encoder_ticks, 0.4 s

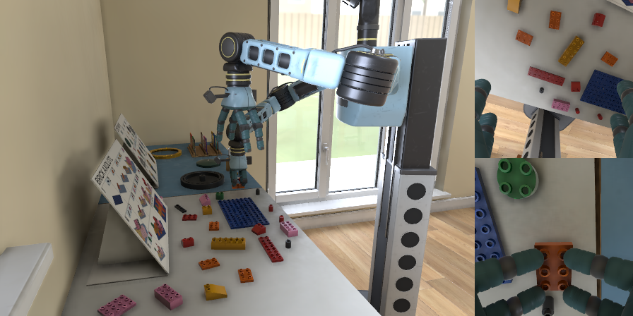R joints 63 27 -93 82 -113 72 -43, 472 -99 32, 0 0 -100, 22 -98 0, 14, tips 19 -15 108, 19 15 109, -19 15 109, -19 -15 109. L joints 90 76 -77 112 -86 102 -15, 422 342 319, 0 0 -100, 62 -78 0, 112, tips 19 66 131, 19 -66 131, -19 -66 131, -19 66 131. Torso joints 712. Base. Camera 336 1191 511, 10 -96 -27, -99 -10 -1
2770,2352,992,2982,768,2872,1556,14,19,-15,108,19,15,109,-19,15,109,-19,-15,109,3068,2913,1172,3325,1075,3204,1878,112,19,66,131,19,-66,131,-19,-66,131,-19,66,131,712,0,0,2048

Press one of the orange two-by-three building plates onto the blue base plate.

2785,2299,992,2988,766,2907,1591,0,19,-9,104,19,6,102,-19,6,102,-19,-6,102,3068,2913,1172,3325,1075,3203,1878,112,19,66,131,19,-66,131,-19,-66,131,-19,66,131,712,0,0,2048
